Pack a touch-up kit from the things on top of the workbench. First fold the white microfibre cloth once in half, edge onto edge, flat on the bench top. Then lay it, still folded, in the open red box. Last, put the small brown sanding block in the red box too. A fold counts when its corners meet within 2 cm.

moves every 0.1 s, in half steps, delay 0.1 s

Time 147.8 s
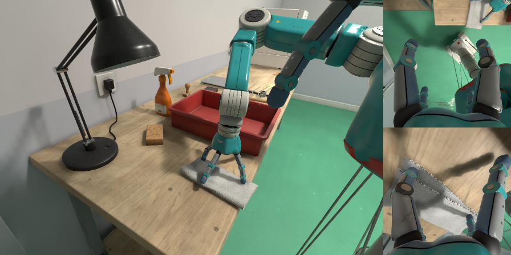C531 R528601362498600492576496435126t500428622i594500610m500573623r405500609e549507423 L539514297501600501476500597126t500573623i573500623m500427623r427500623e579474238

R506504501m500504499
R504504501500496500500t500500501
Rt500501501
Rm500500501
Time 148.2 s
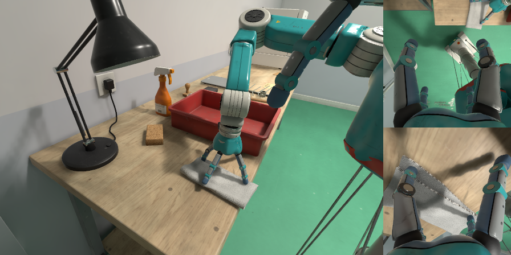C531 R529601362498600493577497437126t500427623i594500610m500576622r405500609e549507423 L539514297501600501476500597126t500573623i573500623m500427623r427500623e579474238

Rm500499501
Rm500498501
Rt500501500m500497500
R500502502
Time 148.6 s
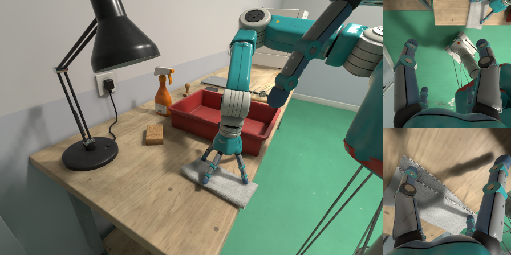C531 R529601362498600493577497437126t500427623i595500610m500576623r405500609e549507423 L539514297501600501476500597126t500573623i573500623m500427623r427500623e579474238

R497502505m500497500
R493502507m500497501
R488502511m500496501
R484504511m500496502
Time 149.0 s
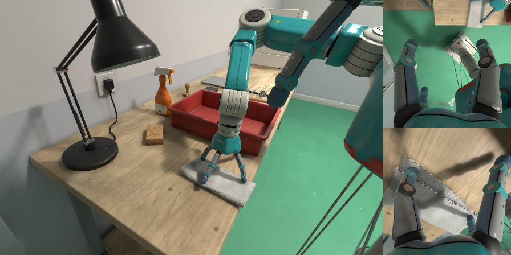C531 R528601363498600492578497437126t500428623i595500610m500575622r405500609e549507424 L539514297501600501476500597126t500573623i573500623m500427623r427500623e579474238

R482504514
R482502514t500501501
R479502516m500496502
R479504516
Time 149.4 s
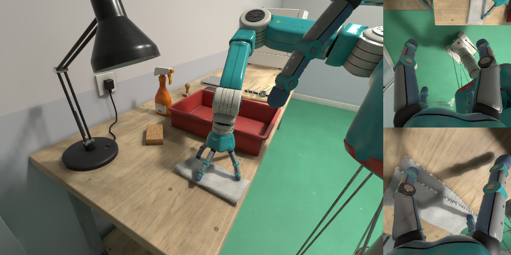C531 R524601365498600492578497437126t500428623i595500610m500574623r405500609e549507424 L539514297501600501476500597126t500573623i573500623m500427623r427500623e579474238

R480504514
R482504514m500496502
R482504514
R486504511
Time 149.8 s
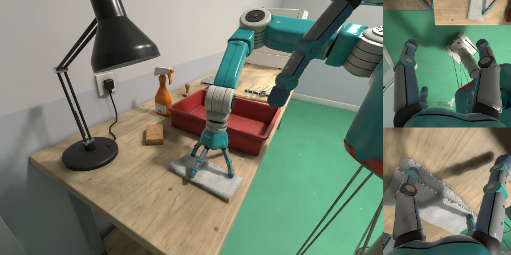C531 R519601368497600492578497437126t500429624i595500610m500573623r405500609e550507425 L539514297501600501476500597126t500573623i573500623m500427623r427500623e579474238

R490504510t500500499
Rt500499499m500496501
R499504504
Rm500496501
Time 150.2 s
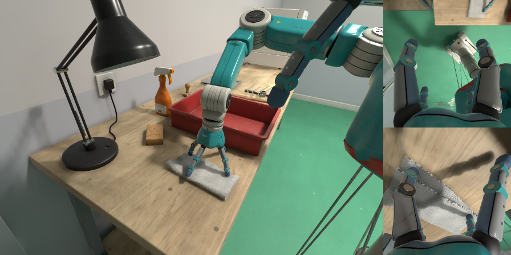C531 R517601369498600492578497437126t500428623i595500610m500573623r405500609e550507425 L539514297501600501476500597126t500573623i573500623m500427623r427500623e579474238

R500502502500500498500
Rt500500501
R500498500500500500500t500501501
R502494502
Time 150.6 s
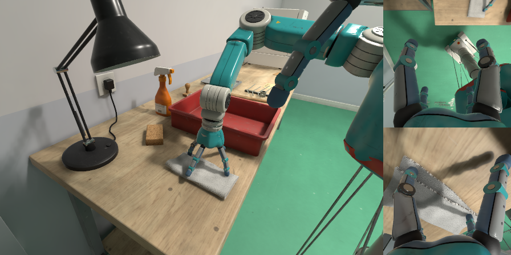C531 R517601369498600492578497437126t500428623i595500610m500572623r405500609e550507425 L539514297501600501476500597126t500573623i573500623m500427623r427500623e579474238

R503488504i502500498
R502476502498500498500
R502464500t500499500m500501500
R500458500m500503499
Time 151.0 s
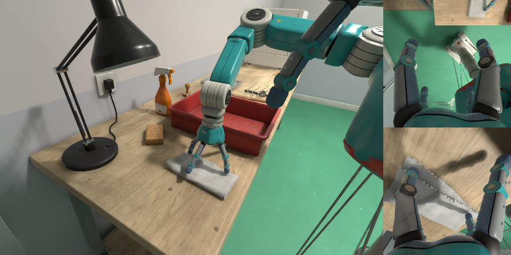C531 R517598369499600491577496437126t500429624i595500610m500570624r405500609e551506426 L538514297501600501476500597126t500573623i573500623m500427623r427500623e579474238

R500456500t500499499
R502468500
hold
hold
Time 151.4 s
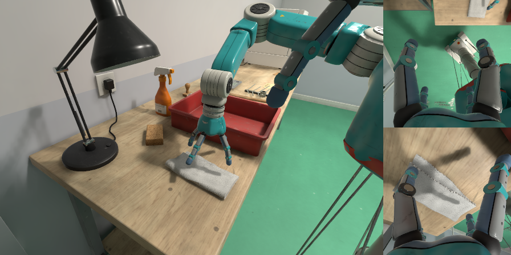C531 R517591369498600491578496437126t500428623i595500610m500572623r405500609e552502427 L538514297501600501476500597126t500573623i573500623m500427623r427500623e579474238

hold
hold
R502502502500502500500t500503500i501500499m500498500r499500499
R501508504t500509503m500489504r500500499
R499512504500502500500t500504500m500497500r499500499
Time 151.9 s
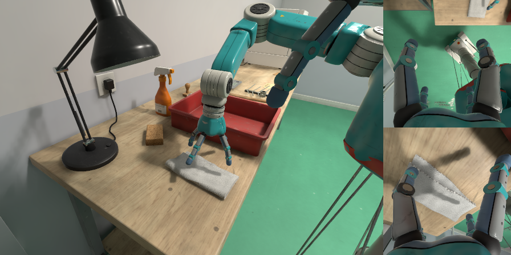C531 R517592369499600492577496436126t500429623i595500610m500571623r405500609e552503427 L538514297501600501476500597126t500573623i573500623m500427623r427500623e579474238

R499512504500504500500t500504499m500493499
R499512504t500501499m500494498
R499512504500502500500t500506500m500492499
R499512504500502500500t500507501i501500499m500492501r499500499
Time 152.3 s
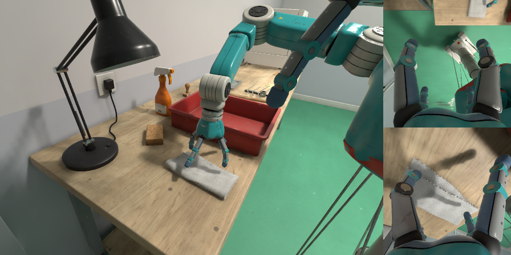C531 R516595370499600491576495435114t500435623i595500610m500562624r405500610e552504427 L538514297501600501476500597126t500573623i573500623m500427623r427500623e579474238

R499510504500504500500t500521501i499500501m500472500r501500501
R500506502t500502499i502500498m500499499r498500498
R500504502t500499499
hold
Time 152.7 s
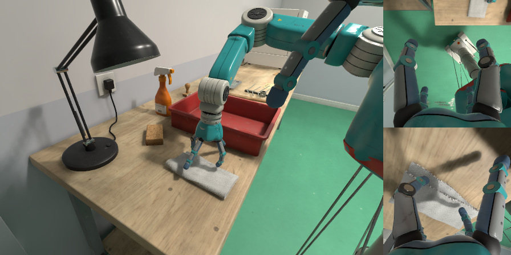C531 R516597371499600492574495433087t500447624i594500611m500548624r406500611e552506427 L538514297501600501476500597126t500573623i573500623m500427623r427500623e579474238

Ri503500497m500507499
hold
hold
R504506499t500498500m500502500
R506514499500502498500t500497500m500503500
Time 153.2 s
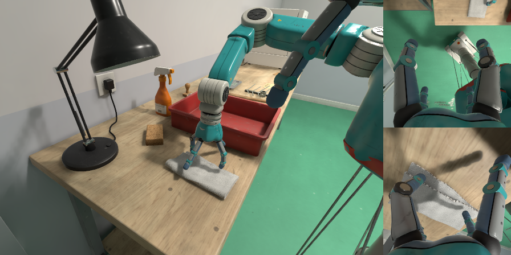C531 R516597371499600492574495433102t500442623i594500610m500558623r406500610e551506427 L538514297501600501476500597126t500573623i573500623m500427623r427500623e579474238

R506516499m500503500
R504510499
hold
R502498500m500501500
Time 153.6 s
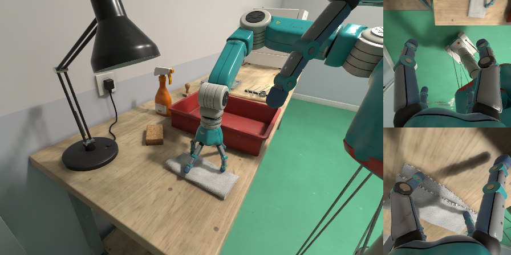C531 R517601371500600491574494433107t500439623i594500610m500560623r406500610e551508426 L538514297501600501476500597126t500573623i573500623m500427623r427500623e579474238

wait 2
R502498500
R502500500
R502502500t500498500m500502500
hold
R504502499t500496500m500504500
